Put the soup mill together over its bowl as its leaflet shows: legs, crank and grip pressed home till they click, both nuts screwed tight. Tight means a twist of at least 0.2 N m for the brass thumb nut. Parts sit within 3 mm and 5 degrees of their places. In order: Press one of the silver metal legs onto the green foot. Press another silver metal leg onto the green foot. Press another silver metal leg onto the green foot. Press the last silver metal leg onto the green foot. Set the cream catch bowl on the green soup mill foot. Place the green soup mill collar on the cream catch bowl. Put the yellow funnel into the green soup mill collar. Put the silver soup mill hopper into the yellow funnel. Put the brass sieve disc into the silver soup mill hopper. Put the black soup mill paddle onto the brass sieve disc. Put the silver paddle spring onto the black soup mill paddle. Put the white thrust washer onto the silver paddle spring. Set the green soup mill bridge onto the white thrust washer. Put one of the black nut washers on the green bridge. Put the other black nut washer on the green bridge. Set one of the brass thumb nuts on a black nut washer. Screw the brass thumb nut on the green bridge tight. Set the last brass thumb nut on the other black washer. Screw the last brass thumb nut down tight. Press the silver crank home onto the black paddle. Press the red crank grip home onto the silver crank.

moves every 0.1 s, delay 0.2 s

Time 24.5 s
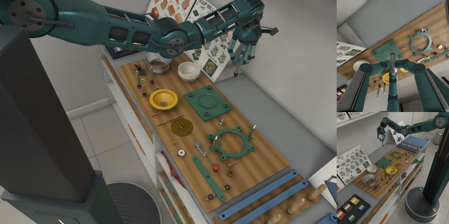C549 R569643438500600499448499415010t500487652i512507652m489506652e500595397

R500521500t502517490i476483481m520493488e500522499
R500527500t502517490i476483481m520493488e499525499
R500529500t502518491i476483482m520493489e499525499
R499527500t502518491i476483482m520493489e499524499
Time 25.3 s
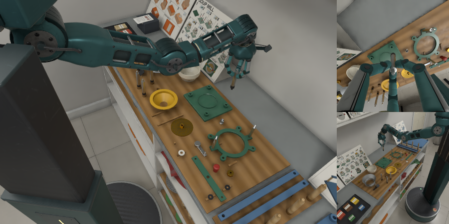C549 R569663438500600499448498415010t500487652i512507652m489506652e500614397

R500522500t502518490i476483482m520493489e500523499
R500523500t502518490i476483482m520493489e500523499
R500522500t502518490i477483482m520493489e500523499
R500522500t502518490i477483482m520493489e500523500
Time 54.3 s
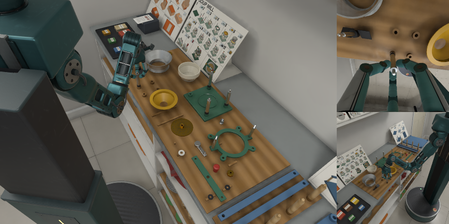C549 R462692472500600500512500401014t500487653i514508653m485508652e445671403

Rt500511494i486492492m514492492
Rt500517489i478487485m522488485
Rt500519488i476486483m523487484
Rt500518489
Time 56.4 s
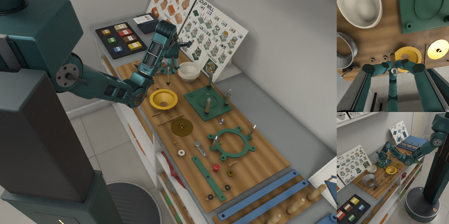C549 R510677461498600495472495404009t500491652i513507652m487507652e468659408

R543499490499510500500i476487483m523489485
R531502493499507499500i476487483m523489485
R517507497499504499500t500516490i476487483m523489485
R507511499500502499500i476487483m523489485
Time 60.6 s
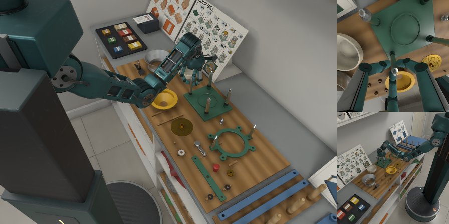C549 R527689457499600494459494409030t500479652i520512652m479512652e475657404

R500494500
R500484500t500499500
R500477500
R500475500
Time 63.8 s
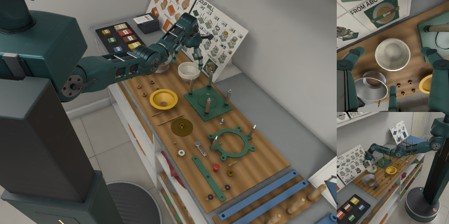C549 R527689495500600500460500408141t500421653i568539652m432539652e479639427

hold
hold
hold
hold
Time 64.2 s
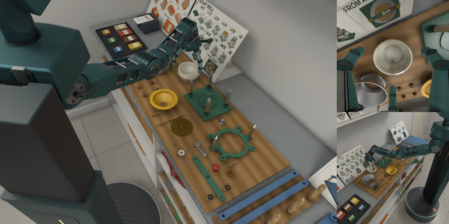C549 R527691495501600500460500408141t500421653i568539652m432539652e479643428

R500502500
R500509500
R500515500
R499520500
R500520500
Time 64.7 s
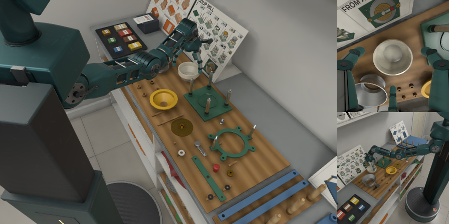C549 R527694495500600500460500408141t500421653i568539652m432539652e479643427

R500517500
R500512500
R500507500
hold
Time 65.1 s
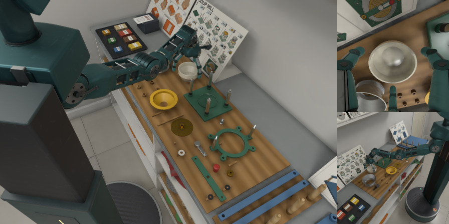C549 R527701495500600500460500408141t500421653i568539652m432539652e479644427

R500500500
hold
Rt500503500i497498500m503498500
Rt500508500i492496500m508495500
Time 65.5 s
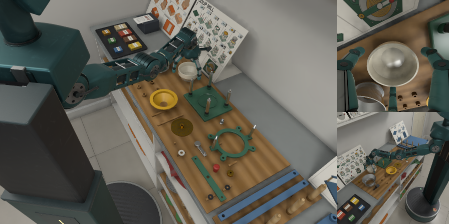C549 R527702495500600500460500408141t500421653i568539652m432539652e479644427

Rt500511500i489494500m511494500
Rt500509500i489494500m511494500
Rt500507500i490494500m510494500
Rt500505500i495497500m505497500
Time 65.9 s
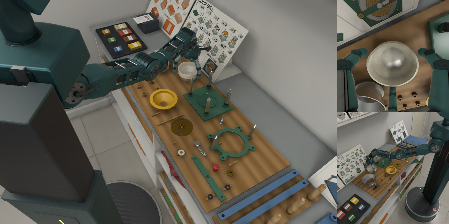C549 R527702495500600500460500408120t500431653i559534652m441534652e479644427

Rt500506499i500500501m500500501
Rt500500501i491495501m509495501
Rt500511502i475486499m525486499
Rt500523500i462478493m538478493
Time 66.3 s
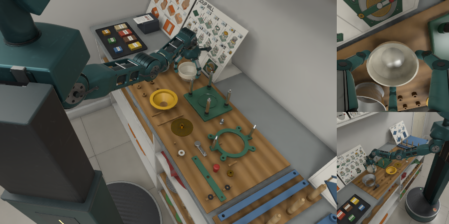C549 R527702495500600500460500408111t500435653i555531653m445532653e479644427

Rt500527498i460477491m540477491
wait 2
Rt500525499i463479493m538478493
Rt500523499i464480493m536479493
R500498500t500521499i466481494m534480494
R500491500i467481495m533481495
R501482499t500520500i468482495m532481495
R504473492i469482495
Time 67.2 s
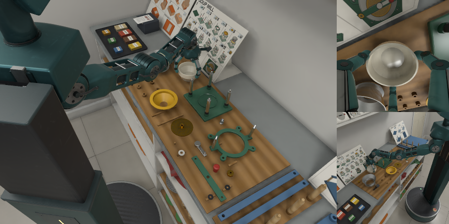C549 R527702495500600500460500408108t500436653i553531653m446531653e479645427

R507467483500501500500t500519500m531482496
R511462473500502501500
R515459466500503501500
R517457462500503500500
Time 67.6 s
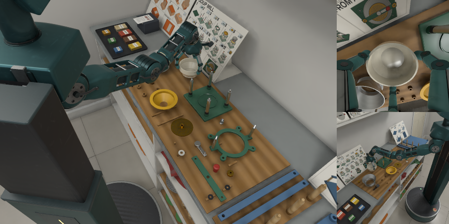C549 R529688489500600500459500409108t500436653i553531653m446531653e481647424

R517458460500503500500
R518464457499503500500
R519474456499504501500
R519491456499504501500
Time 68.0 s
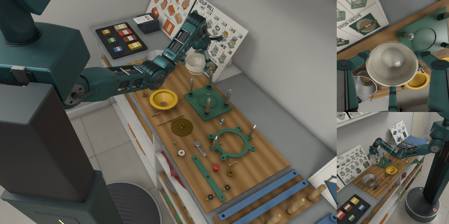C549 R535673475501600501455501411108t500436653i553531653m446531653e487648418

R519507457500504500500
R517525461500503500500
R515536466499503500500
R510540475
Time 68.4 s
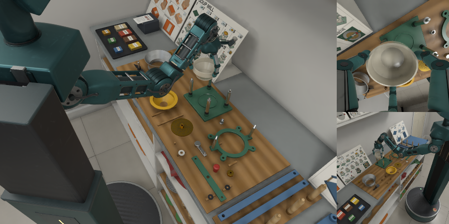C549 R543671456501600501450501413108t500436653i553531653m446531653e491654408

R506537485500501500500
R502529494
R500520498
R500510500
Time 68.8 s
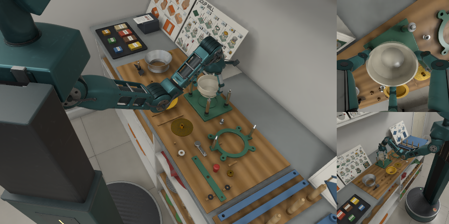C549 R547688447500600500448500415108t500436653i553531653m446531653e488662401

hold
hold
hold
hold
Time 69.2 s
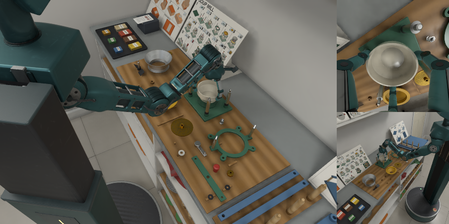C549 R547692447500600500448501414108t500436653i553531653m446531653e488663400

R499507500i470482496m530481496
R499515500m530481496
R500518499m530481496
R500514499m530481496
R500507500m530481496
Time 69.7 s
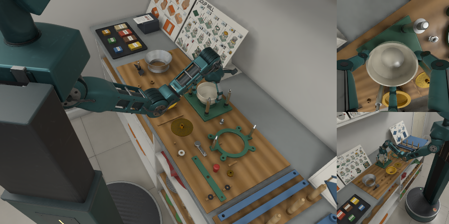C549 R547697447500600500448500415108t500436653i553531653m446531653e486665400

Rm530481496
Ri470482496m530481496
Ri470482496m530481496
R500500500t500513501i477486498m523485498
Rt500505500i492495500m508495500
Rt500499500i501500500m499500500
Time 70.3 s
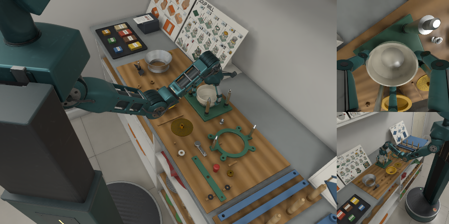C549 R547699447500600500448501415111t500434653i554531652m445532652e486666399

Rt500499500i501501500
Rt500499500i501501500m499501500
Rt500498500i501501500m499501500
Rt500495499i505503500m496503500
Rt500493499i507504500m493504500
Rt500496500
Rm497502500
hold
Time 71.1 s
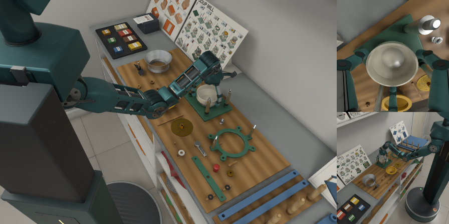C549 R547699447500600500448501414128t500427653i562536653m438536653e486666399

hold
R500499500
R500493500
R500485500
R500479500
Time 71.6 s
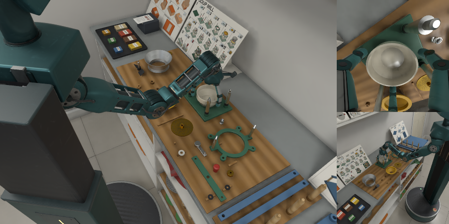C549 R547698447500600500448501414128t500427653i562536653m437536653e486666399

R500479500
R499487500
hold
R500499500
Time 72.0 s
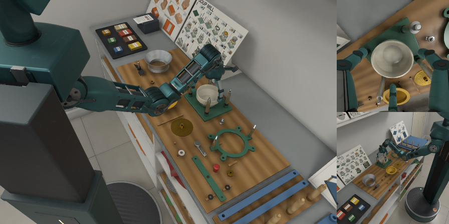C549 R547690447500600500448501415128t500427653i562536653m437536653e488663401

hold
hold
hold
R503495494500499500500t500506500i495497500m505497500
R506488487500497500500t500512500i491495500m509495500
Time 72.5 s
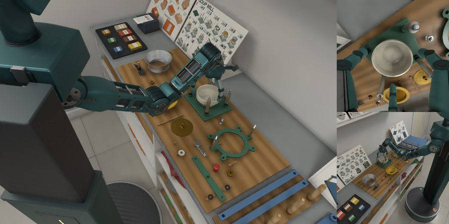C549 R547690447500600500448501414128t500427653i562536653m437536653e488663401

R510480478500495500500t500511500i490494500m510494500
R512476472500493500500t500507500i490494500m510494500
R514475467500492501500t500504500i490494500m510494500
R515478466500492501500t500504500i490494500m510494500
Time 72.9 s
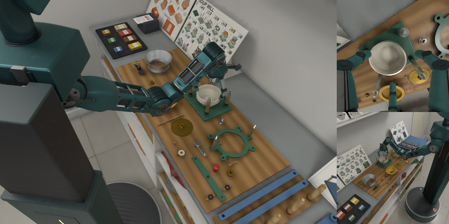C549 R550684440501600500453501412106t500439653i553531653m447531653e492660397

R515490467499492500500t500506500i490494500m510494500
R514505468499492500500t500508500i490494500m510494500
R512522470500493500500t500509500i490494500m510494500
R511535473500494500500t500509500i490494500m510494500
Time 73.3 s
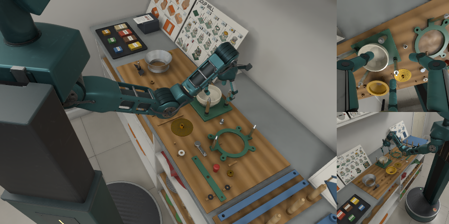C549 R556678426501600500464500407083t500445653i541524653m459524653e498657389

R508540482500496500500t500512500i489494500m511494500
R504537491500497500500t500512500i489494500m511494500
R501529498t500513500i491495500m510494500
R500520500t500513500i495497500m505497500
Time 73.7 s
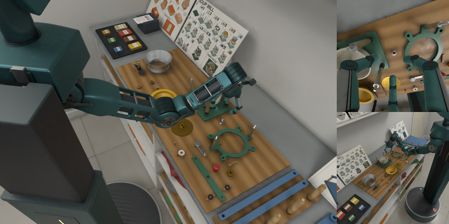C549 R560692417500600500471500404055t500458653i528516653m471517653e496662383

R500511500t500507499i498499499
Rt500507497i489494496m511494496
Rt500503500i499499500m501499500
Rt500503500i498499500m503498499
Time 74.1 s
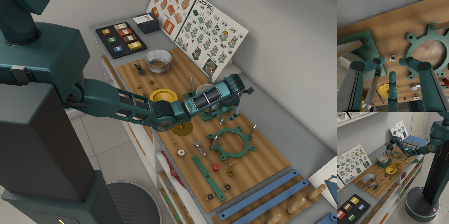C549 R560699416500600500472500404035t500472652i521512652m478512653e495664383

R499501500t500509498i491495496m509495496
R499507500t500502501i503501501m497502501
R500514500500499500500t500499501m495503502
R500519500
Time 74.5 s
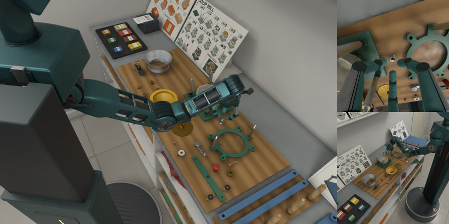C549 R560700416500600500472500404018t500480651i514508650m486508650e495664383

R500520500
R500517500
R500512500
hold
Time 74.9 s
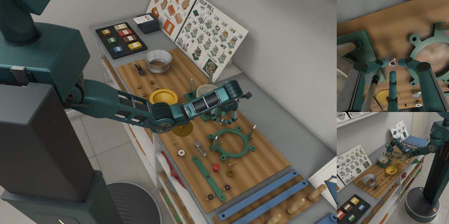C549 R560707416500600500473500404030t500476652i520512652m480512652e493666382

hold
R500500500
hold
Rt500502500i498499500m502499500
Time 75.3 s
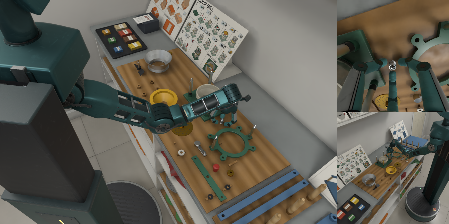C549 R560710416500600500473500404031t500476652i520512652m480512652e493666382

Rt500508500i493496500m507496500
Rt500505500i497498500m503498500
Rt500504498i494497497m506497497
Rt500502500i498499500m502499500
Rt500503501i497498501m503498501
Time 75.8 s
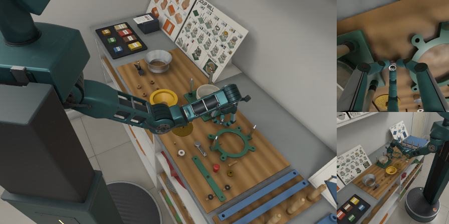C549 R560710416500600500473500404017t500483651i515508651m486508651e493666382

hold
Rt500502500m501499500
Rt500503498i496498497m504498497
Rt500506496i492495495m508495495
hold
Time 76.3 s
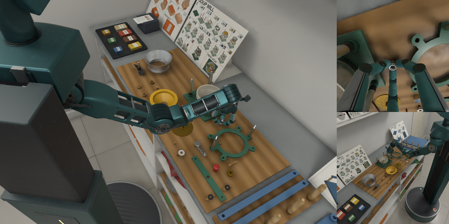C549 R560710416500600500473500404014t500485653i513508653m487508652e493666382

hold
Rt500505498m506496497
hold
hold
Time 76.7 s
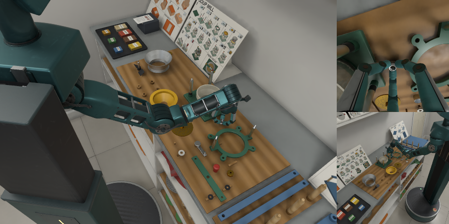C549 R560710416500600500473500404013t500485652i513507652m488507652e493666382

R500498500
R500495500e500494500
R500489500e500488500
R499484500e500483500
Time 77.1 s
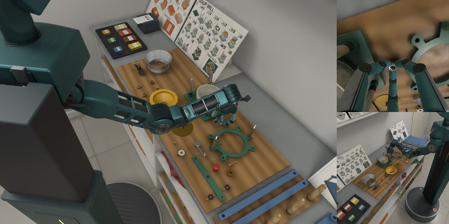C549 R560709416500600500473500404013t500485652i513507652m488507652e493666382

R499480500e500480500
R500476500e501477500
R500472500e502476500
R500474500e501477500
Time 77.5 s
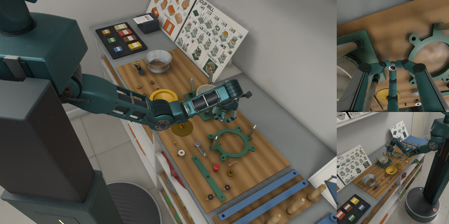C549 R560702416500600500473500404013t500485652i513507652m488507652e493657382

R500476500e501477500
R500478500e500478500
R500479500e500478500
R499479500e500478500
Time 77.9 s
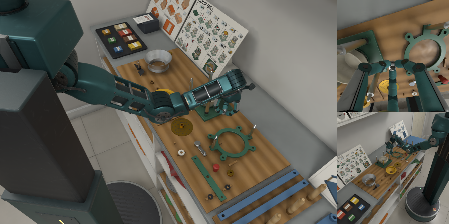C549 R560690416500600500473500404013t500485652i513507652m488507652e493648382

R499477500e500477500
R500476500e501477500
R500479500e501478500
R500479500e500478500
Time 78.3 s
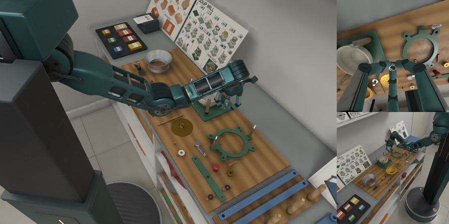C549 R560680416500600500473500404013t500485652i513507652m488507652e493638382

R500478500e500478500
R500478500e500478500
R500478500e500478500
R500477500e500478500
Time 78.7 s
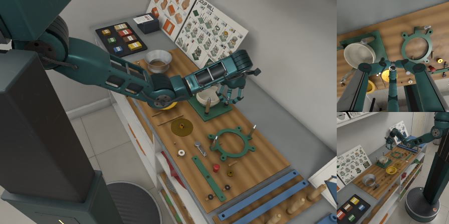C549 R560671416500600500473500404013t500485652i513507652m488507652e493629382

R500479500e500479500
R499480500e500479500
R499481500e500479500
R500483500e499479500
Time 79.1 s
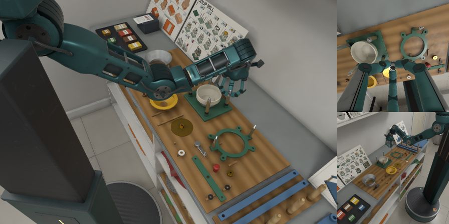C549 R560663416500600500473500404013t500485652i513507652m488507652e493620382

R500489500e500485500
R500495500i494495496m505495497e500493500
Ri494495496m505495497
R500499500i494495497m505495497
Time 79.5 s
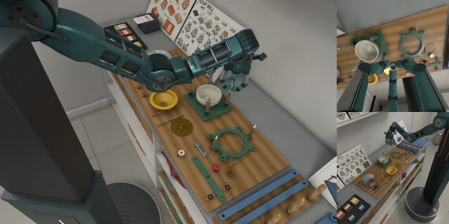C549 R560657416500600500473500404013t500485652i513507652m488507652e493613382

Ri494495497m505495497
Ri494495497m505495497
Ri494495496m505495497
R497505498500498500500i494495496m505495497
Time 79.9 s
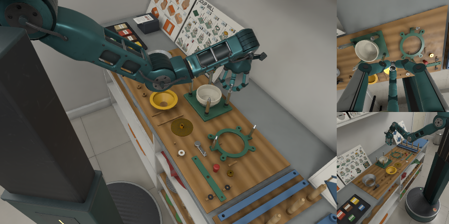C549 R560657416500600500473500404013t500485652i513507652m488507652e493614382

R492513496500496500500i494495496m505495497
R486524493500493500500i495495497m505495497
R481533490500491500500i495495497m505495497
R476543488500488500500i495495497m505495497
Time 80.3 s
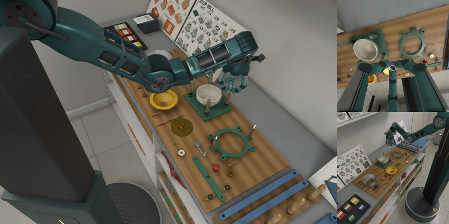C549 R557663415500600500478500402013t500485652i513507651m488507652e490617381

R472549486500486500500i495495497m505495497
R471552485500486501500i495495497m505495497
R472553486500486501500i495495497m505495497
R476549488500488500500t500506497i495495497m505495497
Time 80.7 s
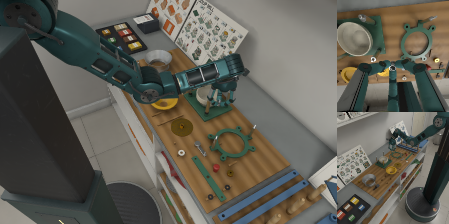C549 R547680410500600500495500400013t500485652i513507651m488507652e481625377

R482543491500492500500i495495497m505495497
R490533495500495500500i495495497m505495497
R497524498i495495497m505495497
R500514500i495495497m505495497
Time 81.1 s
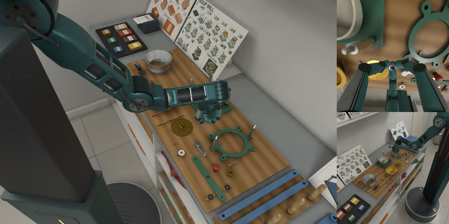C549 R538701405499600500511500401013t500485652i513507651m488507652e477629375

Ri495495497m505495497
Ri495495497m505495497
Ri495495497m505495497
Ri495495497m505495497
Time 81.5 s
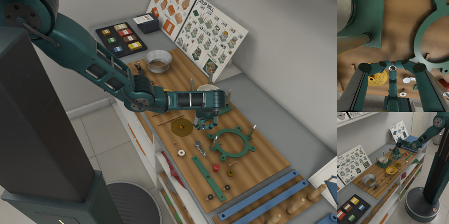C549 R538705405500600500511500401013t500485652i513507651m488507652e478628375

R501504500499500501500i495495497m505495497
R501509500498500503500i495495497m505495497
R501511501498500503500i495495497m505495497
R501511501i495495497m505495497
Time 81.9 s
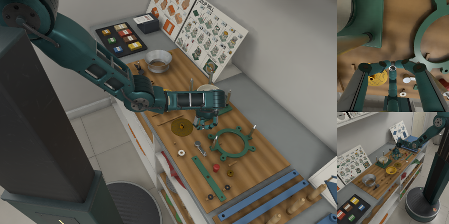C549 R538706405499600499511499401013t500485652i513507651m488507652e481626376

R500508500i495495497m505495497
Ri495495497m505495497
R500500500i495495497m505495497
Ri495495497m505495497
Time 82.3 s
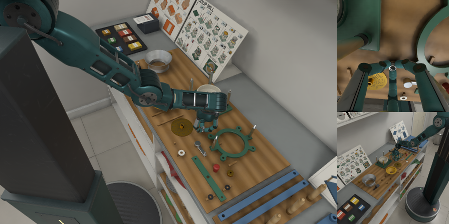C549 R538710405496600498511498401013t500485651i513507651m488507652e484623376

Rt500505498i495495498m504495498
Rt500502499i498498499m502498499
Rt500499500i500500499m499500500
Rt500499500i501501500
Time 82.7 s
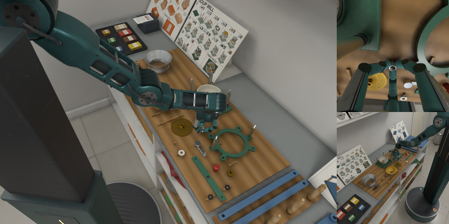C549 R538710405497600498511498401013t500485652i513507652m487507652e484623377

Rt500498500i501501500m499501500
Rt500498500i502501500m498501500
Rt500496500i503502500m497502500
Rt500495500i505503500m494503500
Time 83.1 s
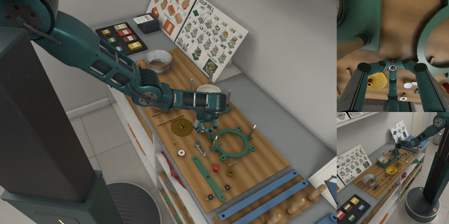C549 R538710405497600498511498401017t500483652i515508652m486508652e484623377

Rt500495500
Ri503502501
hold
Rt500499501
